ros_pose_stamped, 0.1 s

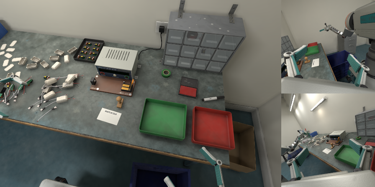R 427 -572 297, 69 72 -7, 71 -69 -14, 144. L 526 135 273, -25 -97 -7, -90 25 -35, 144. Camera 349 -462 819, 49 13 -86, 21 -98 -3
right_pose: {position: {x: 0.4267, y: -0.5718, z: 0.2974}, orientation: {x: -0.691, y: -0.240, z: -0.607, w: 0.309}}
right_gripper: {position: 0.1439}
left_pose: {position: {x: 0.5260, y: 0.1354, z: 0.2734}, orientation: {x: 0.338, y: -0.649, z: 0.508, w: 0.453}}
left_gripper: {position: 0.1440}

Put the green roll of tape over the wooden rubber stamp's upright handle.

right_pose: {position: {x: 0.4290, y: -0.5714, z: 0.2654}, orientation: {x: -0.698, y: -0.238, z: -0.600, w: 0.311}}
left_pose: {position: {x: 0.5282, y: 0.1358, z: 0.2394}, orientation: {x: 0.342, y: -0.644, z: 0.506, w: 0.460}}
